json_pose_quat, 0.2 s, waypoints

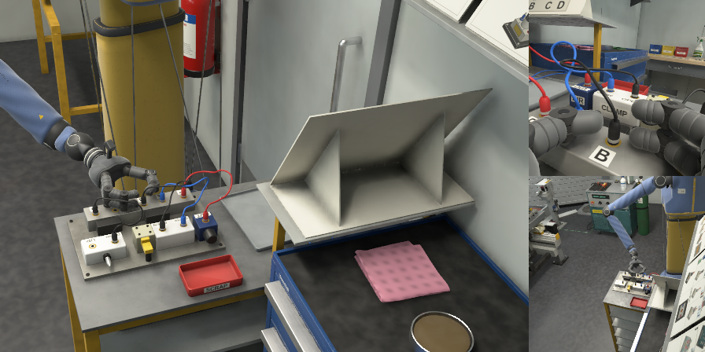R 695 -450 75, 98 18 -8, 19 -98 2, 26, tips 0 -25 159, 15 23 160, -15 24 160. Base. Camera 1937 -1088 1116, -63 52 -57, 60 80 6
{"arm": {"position": [0.695, -0.450, 0.075], "rotation": [0.055, -0.732, -0.077, -0.675], "gripper": 0.026, "thumb": [0.000, -0.025, 0.159], "index": [0.015, 0.023, 0.160], "middle": [-0.015, 0.024, 0.160]}, "base": [0.000, 0.000, 0.000]}

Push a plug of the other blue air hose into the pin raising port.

{"arm": {"position": [0.691, -0.451, 0.077], "thumb": [0.000, -0.026, 0.159], "index": [0.015, 0.024, 0.160]}}
